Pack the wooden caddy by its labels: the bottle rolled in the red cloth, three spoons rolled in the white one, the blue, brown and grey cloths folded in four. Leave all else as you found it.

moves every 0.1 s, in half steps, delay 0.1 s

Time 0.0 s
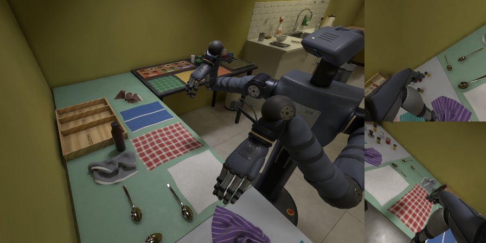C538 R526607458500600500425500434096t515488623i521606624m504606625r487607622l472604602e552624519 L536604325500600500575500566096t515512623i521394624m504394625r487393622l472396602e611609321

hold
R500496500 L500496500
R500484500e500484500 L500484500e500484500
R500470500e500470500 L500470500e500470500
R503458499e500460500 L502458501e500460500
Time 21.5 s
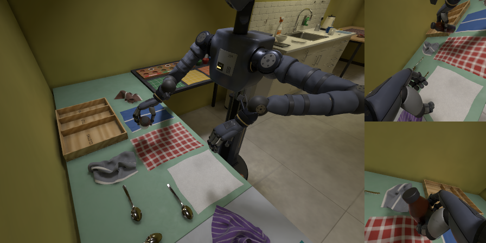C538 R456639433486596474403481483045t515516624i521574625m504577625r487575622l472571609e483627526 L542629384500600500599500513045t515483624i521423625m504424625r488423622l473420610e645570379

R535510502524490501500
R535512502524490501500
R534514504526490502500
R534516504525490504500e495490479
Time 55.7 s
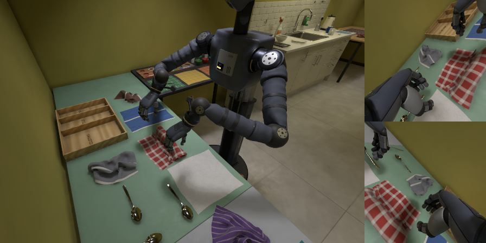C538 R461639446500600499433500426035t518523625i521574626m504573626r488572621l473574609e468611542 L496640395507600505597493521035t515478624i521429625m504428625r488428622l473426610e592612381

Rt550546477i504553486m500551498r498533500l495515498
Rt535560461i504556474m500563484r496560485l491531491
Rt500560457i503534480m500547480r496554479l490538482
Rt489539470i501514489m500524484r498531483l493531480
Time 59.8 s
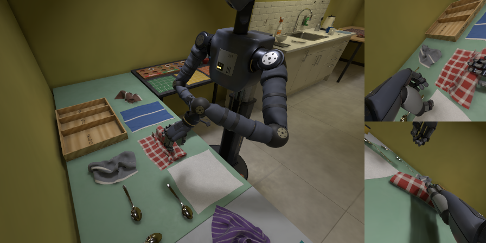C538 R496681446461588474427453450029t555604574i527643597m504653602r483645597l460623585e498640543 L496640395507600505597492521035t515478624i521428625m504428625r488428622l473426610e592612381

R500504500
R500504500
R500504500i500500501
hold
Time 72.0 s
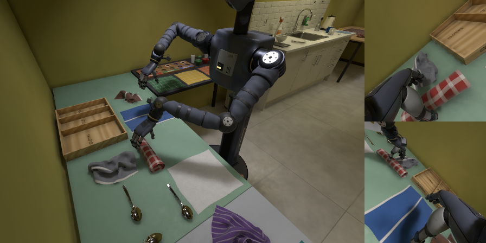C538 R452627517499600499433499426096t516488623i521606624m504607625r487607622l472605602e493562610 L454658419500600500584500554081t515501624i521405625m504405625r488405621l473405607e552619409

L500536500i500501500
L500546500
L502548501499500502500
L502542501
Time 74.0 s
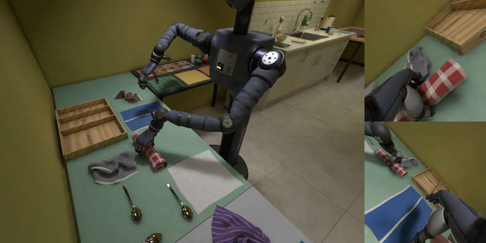C538 R452627517499600499433499426096t515488623i521606624m504607625r487607622l472605602e493562610 L454674420500600500584500554049t516490624i521425625m504427625r487428622l472428609e554623413

Lt502461491i499519496m500509498r501505499l500501500
Ll500502500
Lt501462490i500520495m501510497
Lt500462490i500521495m501511497l500502500
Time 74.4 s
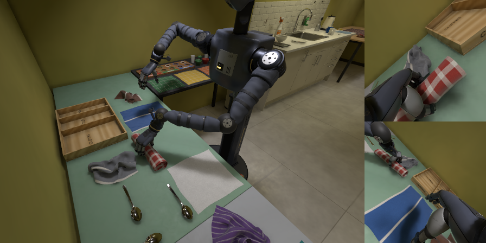C538 R452627517499600499433499426096t515488623i521606624m504607625r487607622l472605602e493562610 L454674419500600500584500554047t518488624i520425626m504427625r487427622l472429609e554623413

Lt500461490
hold
Li500521495m500511497l501502500
Li500521495
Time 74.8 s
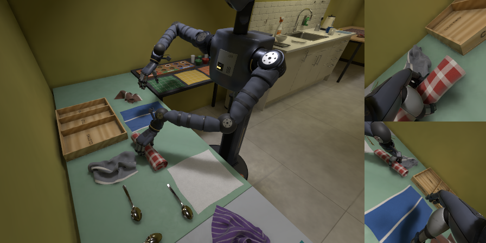C538 R452627517499600499433499426096t515488623i521606624m504607625r487607622l472605602e493562610 L454674419500600500584500554047t519488624i520425625m504427625r487427622l472430610e554623413

hold
hold
Li500521495m501511497
L500494500l500503500
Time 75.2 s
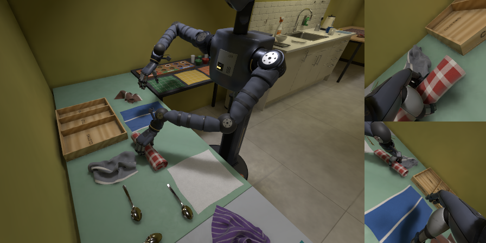C538 R452627517499600499433499426096t515488623i521606624m504607625r487607622l472605602e493562610 L454673420500600500584500554046t519488624i520426625m504428625r487428622l472430610e554623413

L500486500
L500476500
L500468500e495486488
L500464500
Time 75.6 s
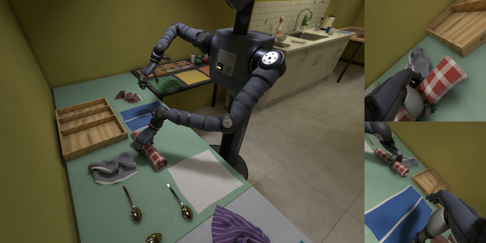C538 R452627517499600499433499426096t515488623i521606624m504607625r487607622l472605602e493561610 L454669420499600500584501554046t519488624i520426625m504428625r488428622l472430610e553622411

L500466500501502498500
L499472502
L500480500
L502488501
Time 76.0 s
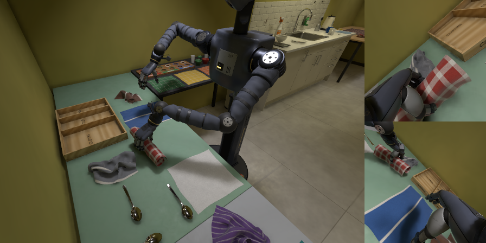C538 R452627517499600499433499426096t515488623i521606624m504607625r487607622l472605602e493561610 L454663420500600500585500553046t519488624i520426625m504428625r488428622l472430610e553620410

hold
hold
hold
hold
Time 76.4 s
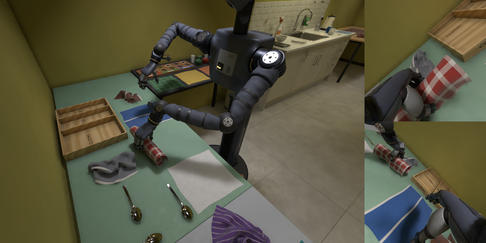C538 R452627517499600499433499426096t515488623i521606624m504607625r487607622l472605602e493561610 L454663420500600500585500553046t519488624i520426625m504428625r488428622l472430610e553620410

hold
hold
hold
Lt499460490l501503499
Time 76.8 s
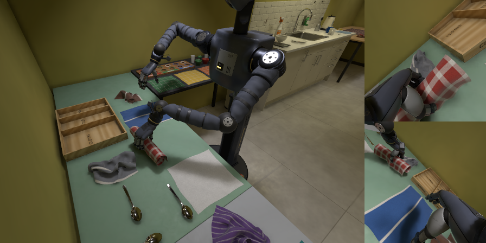C538 R452627517499600499433499426096t515488623i521606624m504607625r487607622l472605602e493561610 L454663420500600500585500553045t519488624i520427625m504428625r488428622l472430610e553620410

hold
Lm500511497
L500498500t499460489
Li500521495
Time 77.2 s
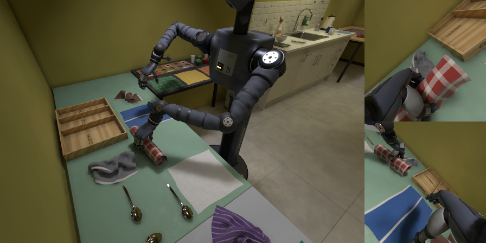C538 R452627517499600499433499426096t515488623i521606624m504607625r487607622l472605602e493561610 L454663420500600500585500553045t519487624i520427625m504428625r488428622l472431609e553620410

hold
hold
hold
hold
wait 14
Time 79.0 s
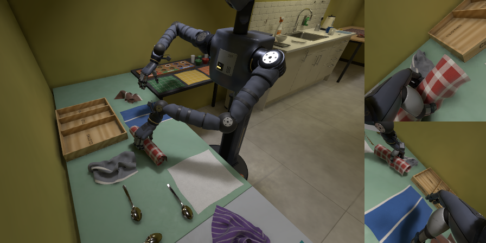C538 R452627517499600499433499426096t515488623i521606624m504607625r487607622l472605602e493561610 L454663420500600500585500553045t519487624i521426625m504428625r488428622l472431609e552620410

hold
hold
hold
hold
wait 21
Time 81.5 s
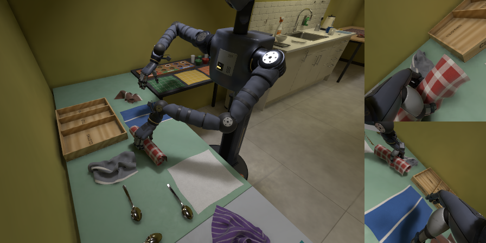C538 R452627517499600499433499426096t515488623i521606624m504607625r487607622l472605602e493561610 L454663420500600500585500553045t519487624i521426625m504428625r488428622l472431609e552620410

hold
hold
hold
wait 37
L499484502500504500500
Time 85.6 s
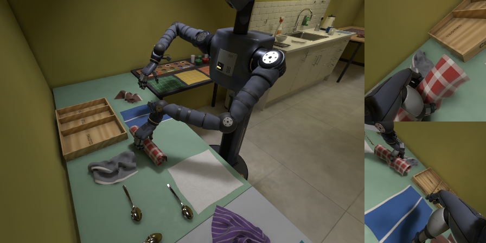C538 R452627517499600499433499426096t515488623i521606624m504607625r487607622l472605602e493561610 L454663420500600500585500553045t519487624i521426625m504428625r488428622l472431609e552620410

L498470504500508500500
L496454503500514500500
L495446504500518500500
L494454503500520500500
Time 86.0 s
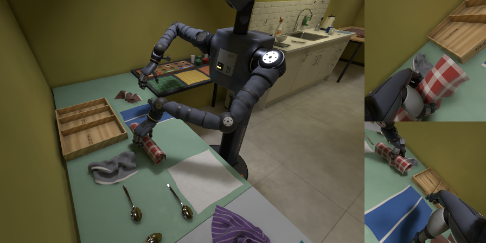C538 R452627517499600499433499426096t515488623i521606624m504607625r487607622l472605602e493561610 L453655420500600500589500546045t519487624i521426625m504428625r488428622l472431609e552617407

L495468504500522500500
L495478504500522500500
L495484504500522500500
L495486504500524500500
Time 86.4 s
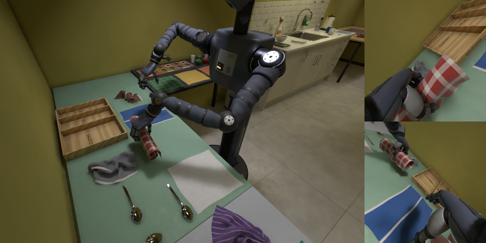C538 R452627517499600499433499426096t515488623i521606624m504607625r487607622l472605602e493561610 L452649421500600500595500531045t519487624i521426626m504428625r488428622l472431609e551614405

L495486506500524500500
L495488506500524500500
L495490504500524500500
L495488504502524501500
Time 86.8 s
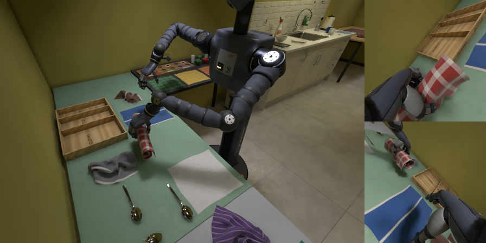C538 R452627517499600499433499426096t515488623i521606624m504607625r487607622l472605602e493561610 L450647423500600500599500512045t519487624i521426626m504428625r488428622l472431609e551612403

L497488505502524501500
L497490505500524500500
L495492506500522500500e495486493
L495492506500522500500e492484494
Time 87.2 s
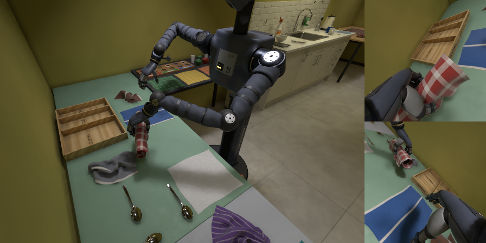C538 R452627517499600499433499426096t515488623i521606624m504607625r487607622l472605602e493561610 L450645424500600500600500494045t519487624i521426626m504428625r488428622l472431609e550609402

L495492504500524500500
L496494507500524500500
L496494507500524500500
R502500501 L496494507502524501500
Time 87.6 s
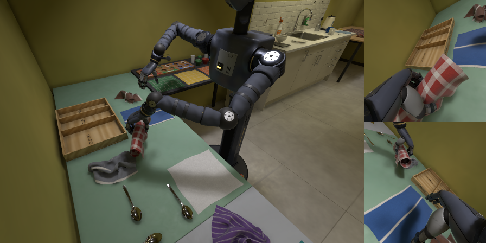C538 R452627517499600499433499426096t515488623i521606624m504607625r487607622l472605602e493561610 L448644425500600500597500474045t519487624i521426626m504428625r487428622l472432609e548607402

L495494506502524501500
L495496504500524500500
L497496505500522500500
L497496505500520500500
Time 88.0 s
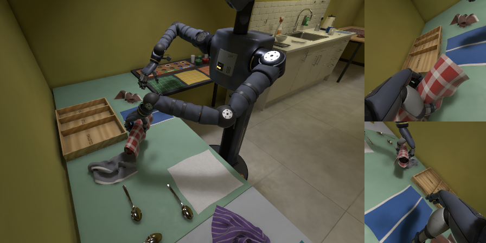C538 R452627517499600499433499426096t515488623i521606624m504607625r487607622l472605602e493561610 L447643426500600500591500459044t519487624i521426626m504428625r487428622l472432609e546605403

L497496505500518500500
L498498504500514500500
L498500504500510500500
hold
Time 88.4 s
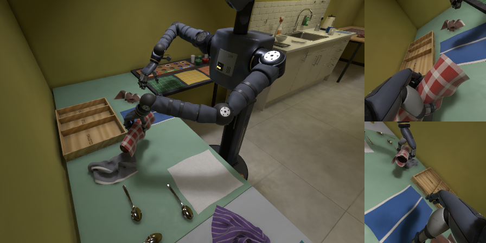C538 R452627517499600499433499426096t515488623i521606624m504607625r487607622l472605602e493561610 L446643428500600500585500447044t519487624i521426626m504428625r487428622l472432609e543604404

hold
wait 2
L503498499
L504498497
L503498495 B500500499
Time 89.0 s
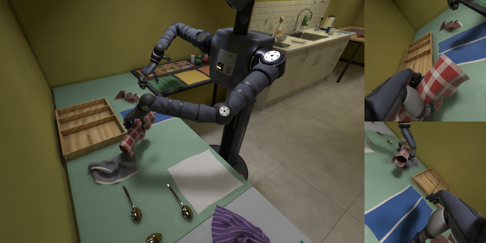C538 R452627517499600499433499426096t515488623i521606624m504607625r487607622l472605602e493561610 L447643428500600500585500447044t519487624i521426626m504428625r487428622l472432609e544604404

R501500503 B500500497
R502500505500502500500 B500500496
R501500507 L503498499 B500500495
R502498505 L505498496500498500500 B500500494
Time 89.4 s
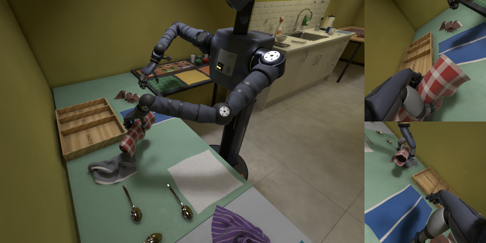C538 R452627519499600499431499427096t515488623i521606624m504607625r487607622l472605602e495561612 L446643428500600500584500446044t519487624i521426626m504428625r487428622l472432609e543604404

R502498505 L506498492 B500500493
L506498489499498502500 B500500492
R500500504502502501500 L506498488 B500500491
R502500505 L510498485500498500500 B500500490
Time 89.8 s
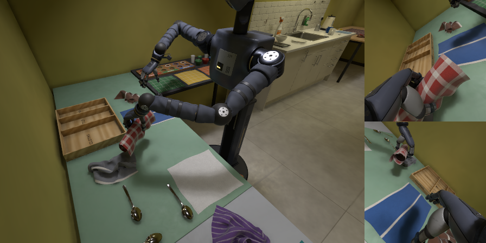C538 R452627523499600500429499430096t515488623i521606624m504607625r487607622l472605602e498560614 L445643429499600500584500445044t519487624i521426626m504428625r487428622l472432609e542604404

L511498483501496498500 B500500489
R501500503 L511498483500496500500 B500500488
R501500503 L511498479500496500500 B500500488
R503500504500502500500 L512498477500494500500 B500500487
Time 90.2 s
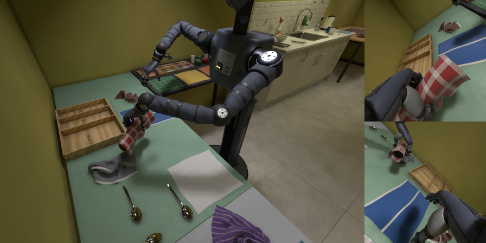C538 R453627528499600500427499432096t515488623i521606624m504607625r487607622l472605602e502559617 L445643430500600500583500445044t519487624i521426626m504428625r487428622l472432609e541605403

R503500504 L514498478500494500500 B500500486
R502498505 L515498476498496499500 B500500485
L516498474500496500500 B500500484
R501500503 L517500473500494500500 B500500483
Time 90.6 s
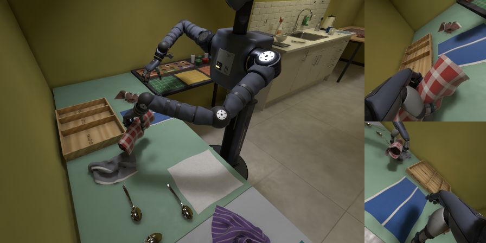C538 R455627535499600500423499436096t515488623i521606624m504607625r487607622l472605602e508558621 L445643431500600500583500444044t519487624i521426626m504428625r487428622l472432609e540606401

R501500503 L518500471500494500500 B500500483
L517498468500494500500 B500500483
R501498503500502500500 L518496466500494500500 B500500482
R503500504 L520498465500492500500 B500500480
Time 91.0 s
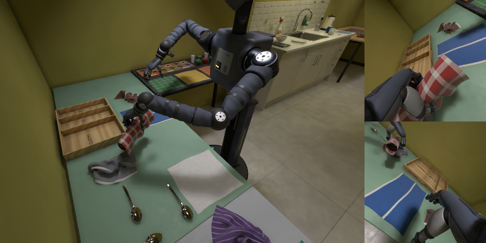C538 R456627542499600500420499440096t515488623i521606624m504607625r487607622l472605602e515558625 L444643432500600500583500444044t519487624i521426626m504428625r487428622l472432609e539607399

R503500504 L519498467500492500500e523498474 B500500480
L520498465500494500500 B500500480
R501498503 L520498461500492500500 B500500479
L522500462501492498500 B500500478
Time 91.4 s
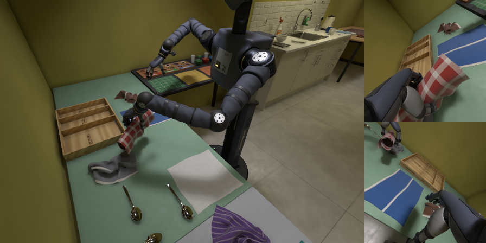C538 R459627551499600500416499446096t515488623i521606624m504607625r487607622l472605602e524557630 L444643432500600500583500444044t519487624i521426626m504428625r487428622l472432609e538608396

R501500503 L522498462501492498500 B500500478
R503500504500502500500 L523498460500492500500 B500500478
L523498456498492499500 B500500477
L523498456498492499500 B500500476
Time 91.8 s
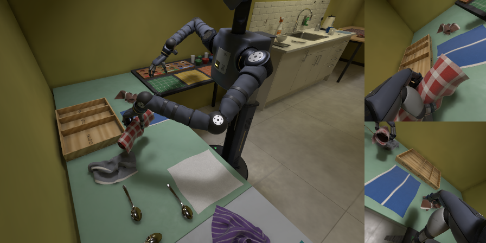C538 R463627560499600500412499453096t515488623i521606624m504607625r487607622l472605602e533557634 L444643433500600500582500443044t519487624i521427626m504428625r487428622l472432609e536608394

R502500501 L524498458500492500500 B500500476
L525498457500490500500 B500500477
L524498454500490500500 B500500476
L524500454500490500500 B500500476
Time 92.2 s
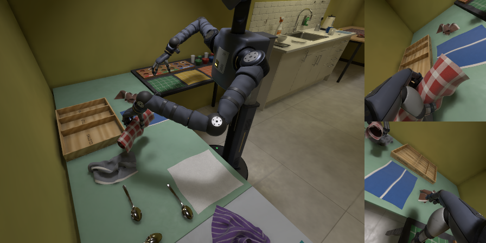C538 R467627569499600500409499459096t515488623i521606624m504607625r487607622l472605602e543557637 L443643434500600500582500443044t519487624i521427626m504428625r487428622l472432609e535608391

R501500503 L524498454500490500500 B500500475
L524498454500492500500 B500500475
L526500455500492500500 B500500475
L527498453500490500500 B500500476
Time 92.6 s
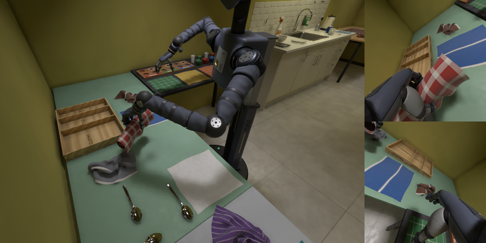C538 R473627578499600500406499466096t515488623i521606624m504607625r487607622l472605602e553556640 L443643434500600500582500442044t519487624i521427626m504428625r487428622l472432609e534608389

R501498498 L528498451500490500500 B500500476
L525498452501490498500 B500500475
L524498454501490498500 B500500475
R502500501 L524498454498490499500 B500500475
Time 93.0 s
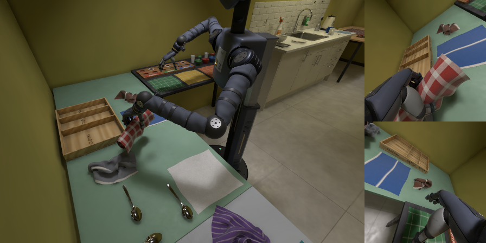C538 R479627586499600501404499474096t515488623i521606624m504607625r487607622l472605602e563556642 L443643434500600500582500443044t519487624i521427626m504428625r487428622l472432609e533607387

L527500453498490499500e537482468 B500500476
R500500500 L527498453500492500500 B500500476
L525498452500492500500 B500500476
L524498454500490500500 B500500476
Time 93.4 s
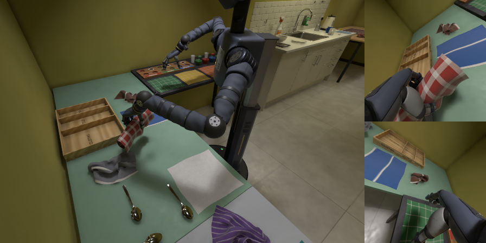C538 R485627594499600500402499481096t515488623i521606624m504607625r487607622l472605602e574557643 L443643434500600500582500442044t519487624i521427626m504428625r487428622l473432609e532603384

R500500500 L524500454500490500500 B500500477
L524498454500490500500 B500500477
L524498454500490500500 B500500477
R499500497 L525498457500492500500 B500500478
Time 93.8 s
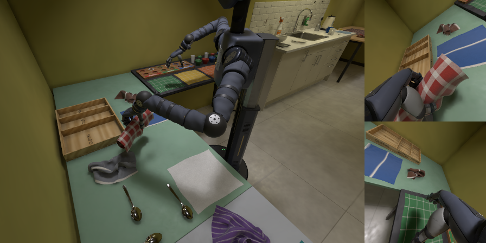C538 R491627601499600501401499488096t515488623i521606624m504607625r487607622l472605602e584557644 L443643434500600500582500443044t519487624i521427626m504428625r487428622l473432609e531599381

L524498458500492500500 B500500479
R498498499 L522498457500492500500 B500500479
L521498459500492500500 B500500479
R498500499 L521498459498492499500 B500500480
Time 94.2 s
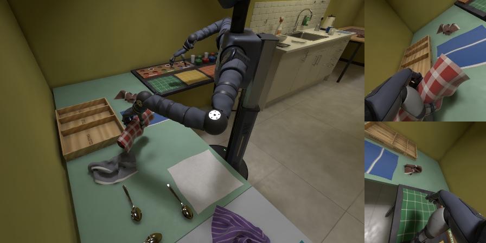C538 R498627606499600501400499495096t515488623i521606624m504607625r487607622l472605602e592557644 L443643434500600500582500443044t519487624i521427626m504428625r487428622l473432609e531593379

R498500499500498500500 L522498462499492497500 B500500481
R498500499 L520498461500492500500 B500500481
L519500463500492500500 B500500482
R499500497 L520498465500492500500 B500500483
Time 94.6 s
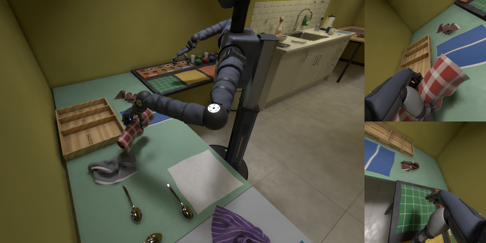C538 R503627611500600501400500500096t515488623i521606624m504607625r487607622l472605602e600558643 L443643434500600500582500443044t519487624i521427626m504428625r487428622l473432609e530585378

L520498465500494500500 B500500483
R498500499 L519498465500494500500 B500500484
R496500498 L517500468500494500500 B500500485
R496500498500498500500 L516500470500494500500 B500500486
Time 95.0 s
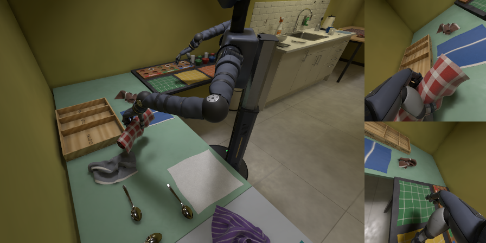C538 R508627615500600501400500505096t515488623i521606624m504607625r487607622l472605602e606558643 L443643433500600500582500443044t519487624i521427625m504428625r487428622l473432609e528576377

R498498499 L515498472500494500500 B500500486
R498500499 L515498472500494500500 B500500487
R497500496 L516498474500494500500 B500500489
L515498476498494499500 B500500490
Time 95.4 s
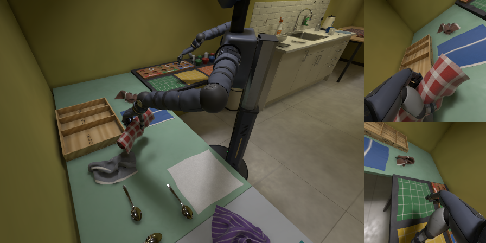C538 R512627617500600501400500508096t515488623i521606624m504607625r487607622l472605602e611559642 L444643433500600500582500443044t519487624i521427626m504428625r487428622l473432609e526566378

R496500498 L512498477500496500500 B500500490
R498500499500498500500 L511498479501496498500 B500500491
R498500499 L510498480 B500500492
R496500498 L508498484500496500500 B500500493
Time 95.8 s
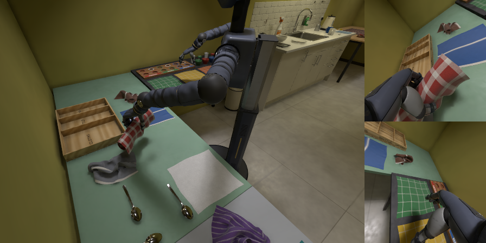C538 R515627619500600501401499510096t515488623i521606624m504607625r487607622l472605602e614559641 L444643432500600500583500444044t519487624i521427625m504428625r487428622l473432609e524560379

L508498484 B500500494
R496500498 L509500487500498500500 B500500495
L506498488500498500500 B500500496
R496498498500498500500 L506498489500498500500 B500500497
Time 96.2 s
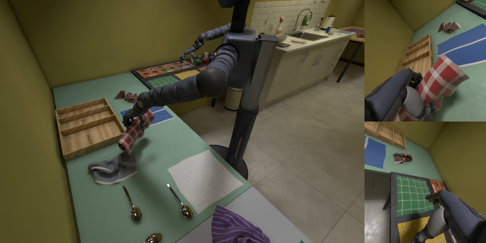C538 R516627620500600501401500512096t515488623i521606624m504607625r487607622l472605602e615560641 L445643431500600500583500444044t519487624i521427625m504428625r487428622l473432609e523556380

R496498498 L504498493
R496500498 L505498494500498500500 B500500499
L512498481500496500500
R498500499 L515498481500496500500 B502500500
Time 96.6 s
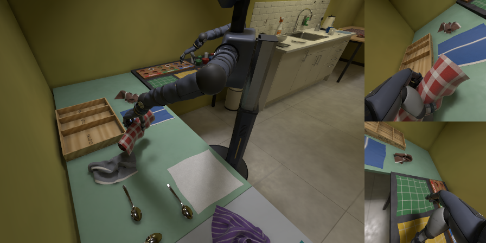C538 R516627620500600501401500512096t515488623i521606624m504607625r487607622l472605602e615561642 L446643429500600500584500446044t519487624i521427625m504428625r487428622l473432609e524553381

R499500497500498500500 L513498489 B504500500
L511500497 B505500500
L511498497498500499500 B506500500
L513498496 B507500501
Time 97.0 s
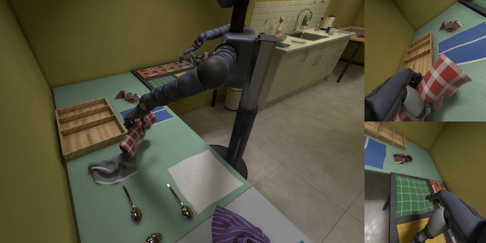C538 R514627620500600501401500511096t515488623i521606624m504607625r487607622l472605602e613562642 L447643428500600500584500446044t519487624i521427625m504428625r487428622l473432609e523549382

L516498495 B509500501
L519498494 B510500500
L519500494 B510500500
L519500494 B509500500
